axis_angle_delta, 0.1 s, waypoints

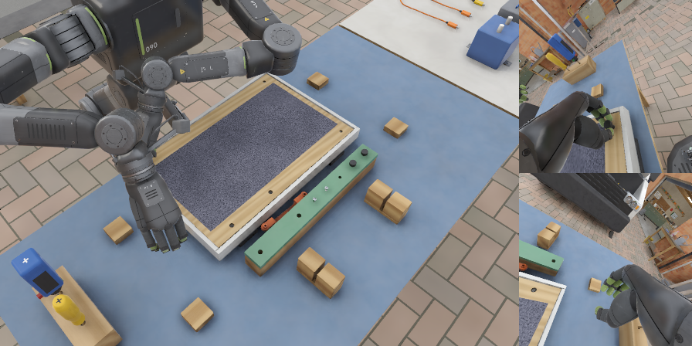R 522 -326 180, 0 1 -100, 97 -26 0, 30, tips 15 25 124, 21 69 125, 4 70 125, -13 70 121, -28 72 109. L 247 -222 77, 0 0 -100, -34 94 0, 9, tips 14 -35 124, 24 -60 125, 6 -57 125, -10 -43 56, -22 -42 51. Base. Camera 925 -498 904, -42 43 -80, 71 70 0

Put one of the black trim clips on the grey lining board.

right position: 0.0 0.0 0.0; rotation: 0.50 0.63 -0.59 0.6; thumb: 0.0 0.0 0.0; index: 0.0 0.0 0.0; middle: 0.0 0.0 0.0; ring: 0.0 0.0 0.0; little: 0.0 0.0 0.0
left position: 0.0 0.0 -0.6; rotation: -0.75 -0.02 0.66 0.8; gripper: 0.0; thumb: 0.1 -1.6 -0.5; index: -0.2 1.0 -0.4; middle: 0.0 0.7 -0.3; ring: 0.0 0.0 0.0; little: 0.0 0.0 0.0
base: 0.0 0.0 0.0
